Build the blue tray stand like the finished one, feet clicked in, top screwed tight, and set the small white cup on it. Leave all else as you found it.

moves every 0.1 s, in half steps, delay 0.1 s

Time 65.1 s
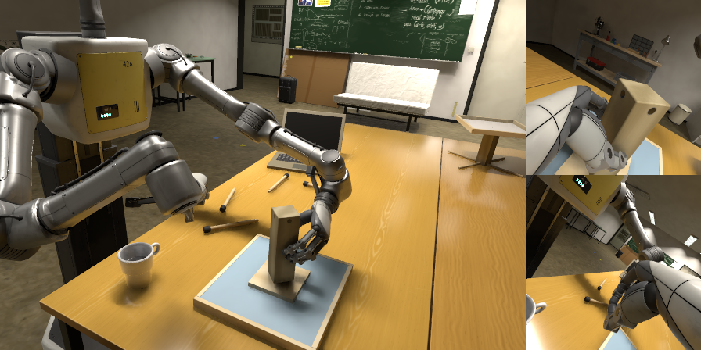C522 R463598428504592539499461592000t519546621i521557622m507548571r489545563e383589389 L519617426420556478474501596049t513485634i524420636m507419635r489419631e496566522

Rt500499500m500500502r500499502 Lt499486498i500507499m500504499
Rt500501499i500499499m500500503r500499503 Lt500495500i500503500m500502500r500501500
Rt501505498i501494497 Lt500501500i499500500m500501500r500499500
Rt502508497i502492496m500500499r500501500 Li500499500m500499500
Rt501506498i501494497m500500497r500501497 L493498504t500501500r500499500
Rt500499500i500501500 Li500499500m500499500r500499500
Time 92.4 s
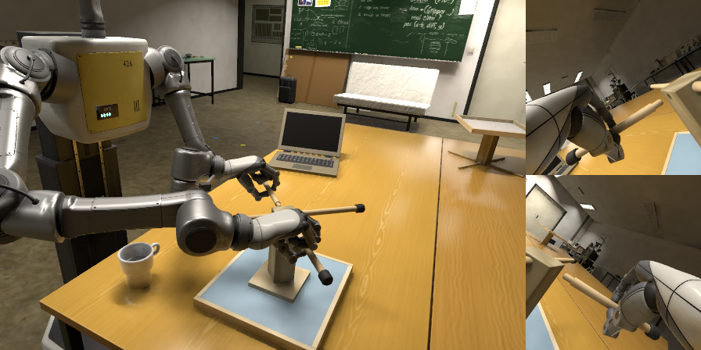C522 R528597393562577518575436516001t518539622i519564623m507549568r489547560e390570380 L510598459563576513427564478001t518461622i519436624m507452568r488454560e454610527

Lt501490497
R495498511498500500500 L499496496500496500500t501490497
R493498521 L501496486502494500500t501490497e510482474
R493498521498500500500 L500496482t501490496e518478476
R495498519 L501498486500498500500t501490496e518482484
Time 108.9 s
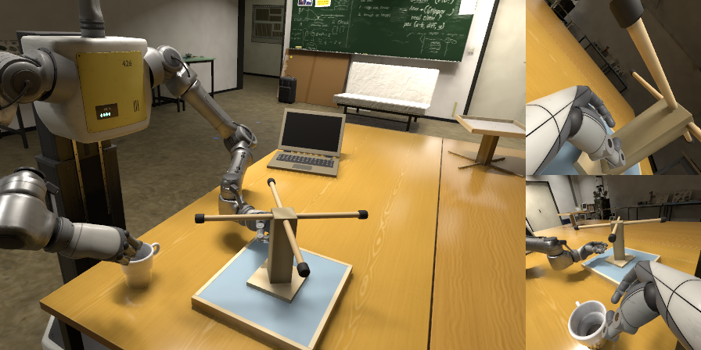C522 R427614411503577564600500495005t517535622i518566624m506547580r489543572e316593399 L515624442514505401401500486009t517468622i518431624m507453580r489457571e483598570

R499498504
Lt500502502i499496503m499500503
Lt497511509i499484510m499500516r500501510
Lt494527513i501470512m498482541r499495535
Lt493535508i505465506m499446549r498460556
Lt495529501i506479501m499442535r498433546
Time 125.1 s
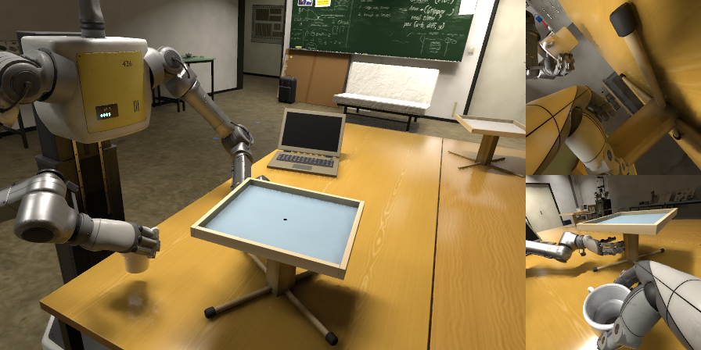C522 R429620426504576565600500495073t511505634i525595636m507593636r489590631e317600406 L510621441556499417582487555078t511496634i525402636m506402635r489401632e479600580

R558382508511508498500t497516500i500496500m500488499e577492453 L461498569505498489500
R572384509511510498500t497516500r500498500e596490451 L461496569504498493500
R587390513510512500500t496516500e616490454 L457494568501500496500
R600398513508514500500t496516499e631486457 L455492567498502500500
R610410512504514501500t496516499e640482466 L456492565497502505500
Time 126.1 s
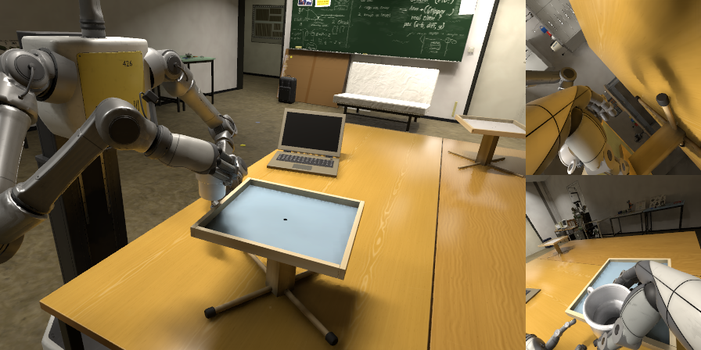C522 R479569430518568571596503474073t511504634i525594636m507592636r489588632e376590388 L487619476556499417582485555078t511496634i525402636m506402635r489401632e460598614

R621496492489514502500t496517500 L484498515488504518500
R608508489487512501500t496517499 L493498504493502511500
R588518486488510499500t496516499 L496498499497502505500
R567522487490508500500t496516499 L496498499
R546534488492506498500t496516500
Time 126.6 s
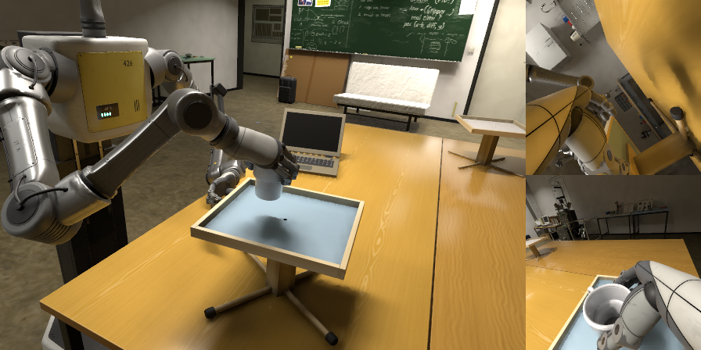C522 R508567428522573564593502465073t511504634i525594636m507592636r489588632e402581392 L484619480554500416584501554078t511496634i525402636m506402635r489401632e457598617

R531544491494504499500t496516500
R514544493496502499500t496516500
R501534496t496517500
R496524499t496517500
R496516501t496517499
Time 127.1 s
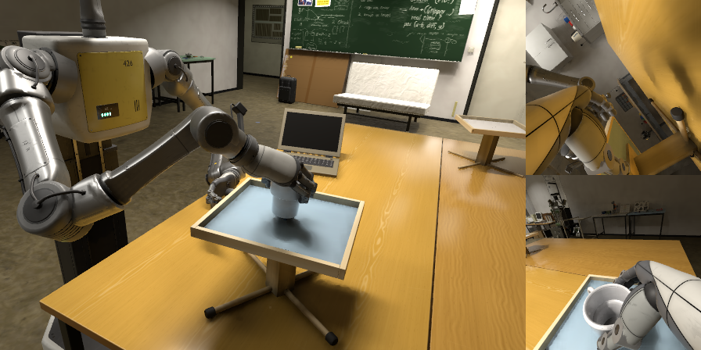C522 R518577426524577560592501462073t511504634i525594636m507592636r489588632e404582396 L484619480553500416584502553078t511496634i525402636m506402635r489401632e457598617

R498512500t496517499
R498510500t496517499
R496506499t495516500
R496504499t495516500
Rt495517500i499497500
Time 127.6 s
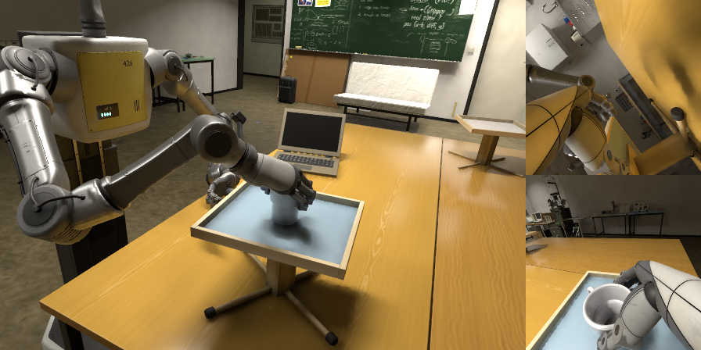C522 R518581426525577559592500462073t511504634i525594636m507592636r489588632e403584397 L484619480553500415584502553078t511496634i525402636m506402635r489401632e457598617

Rt495517499
Rt495517499
Rt495517499
Rt495517500
Rt495517500
Rt495517500
Rt495517499 L499498498
Rt495517499
Rt495517499
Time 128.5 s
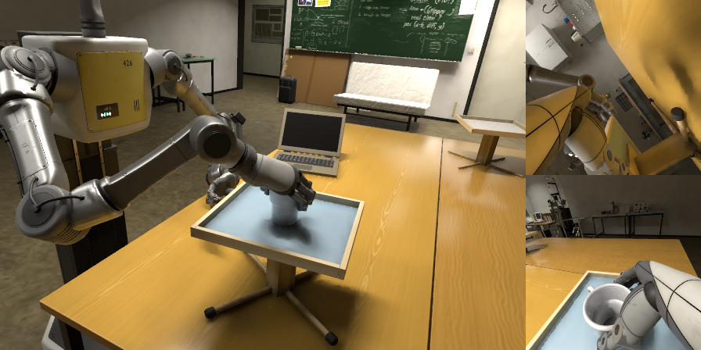C522 R518581425525577559592500461073t511504634i525594636m507592636r489588631e403585397 L484619479553499415585502553078t511496634i525402636m506402635r489401632e457598617

Rt495517500
Rt495517500
R498500501t497509500i500499500m500494499
Rt500500499i500501500m500500501
Rt500499500m500501500r500501500
Ri500501500
Rt500500501i500501500m500501499r500502500
Rt500500501i500502500r500502500
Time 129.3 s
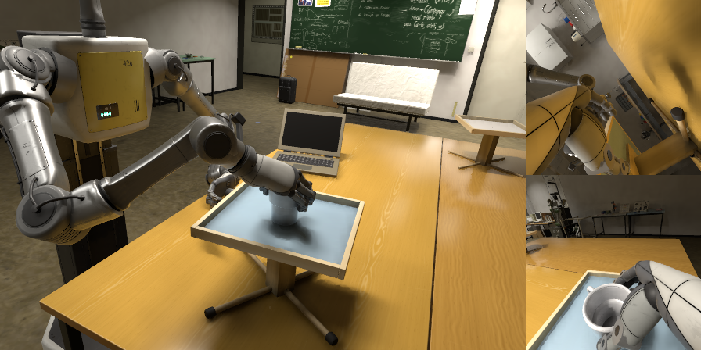C522 R518581426525577559592500461077t511501634i525595636m507593636r489589631e403585397 L484619479553500415585502553078t511496634i525402636m506402635r489401632e457598617

Rt499497500i500505500m500505500r500506500
Rt499493499i500509500m500511500r500512500
Rm499511500r500514500
Rt500498500
R496490493t500499500i500503499m499504500r500506500
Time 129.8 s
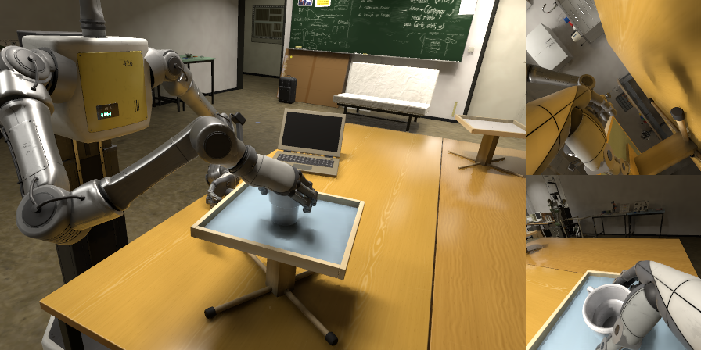C522 R518581426525577559592500461093t510495633i525604636m507604635r489602632e403585397 L484619479553500415584502553078t511496634i525402636m506402635r489401632e457598617

R488474481t500497500i500506499m500505500r500506500
R471458464m500504500
R447446448
R421446450500498500500
R401454466 L496498499
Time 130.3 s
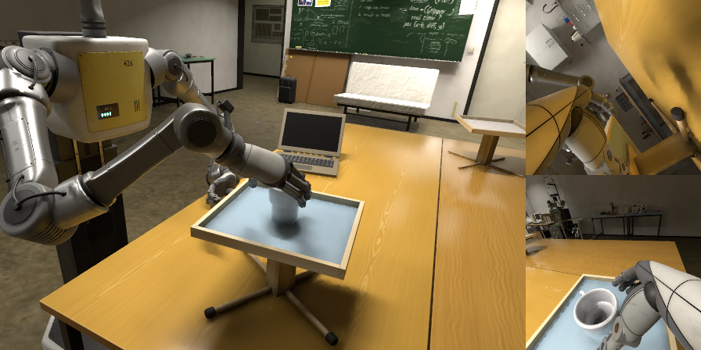C522 R510572417525577559592500461103t509492633i525611635m506610635r489611632e399581391 L484619479553499415585502553078t511496634i525402636m506402635r489401632e457598617

R392460480
R390460486
R407462486
R432468484
R460478486501500502500
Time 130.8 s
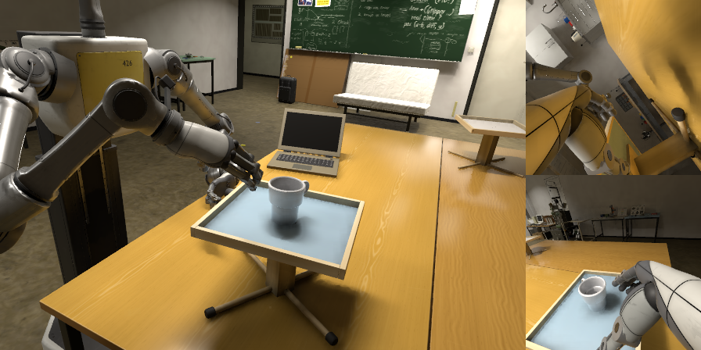C522 R486563412525577559592499461103t509492633i525611635m506610635r489611632e380580382 L483619479553499415585502553078t511496634i525402636m506402635r489401632e457598617

R483490494
L500500502
R498498501
hold
hold
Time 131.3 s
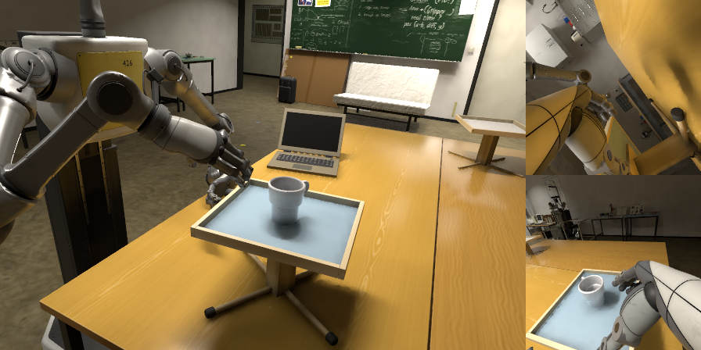C522 R481560410525577559592501461103t509492633i525611635m506610635r489611632e376578380 L484619479553500415585502553078t511496634i525402636m506402635r489401632e457598617

hold
R498500500
R496498499
R496498499
hold
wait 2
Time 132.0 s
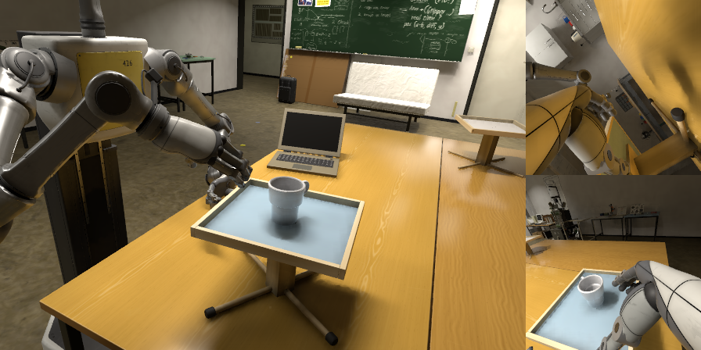C522 R481560410524577560592501461103t509492633i525611635m506610635r489611632e376578380 L484619479553500415585502553078t511496634i525402636m506402635r489401632e457598617

hold
hold
hold
hold
hold
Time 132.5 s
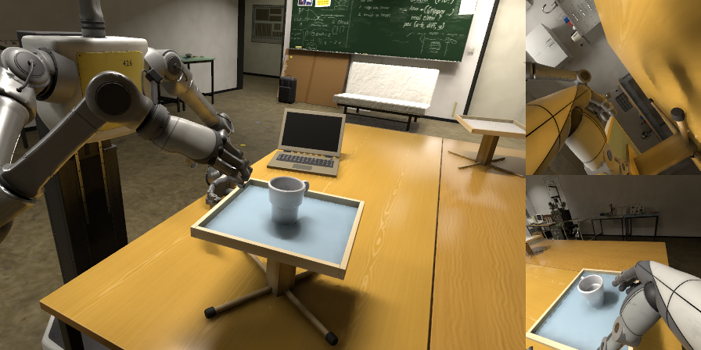C522 R481560410524577560592501461103t509492633i525611635m506610635r489611632e376578380 L484619479553500415585502553078t511496634i525402636m506402635r489401632e457598617

done
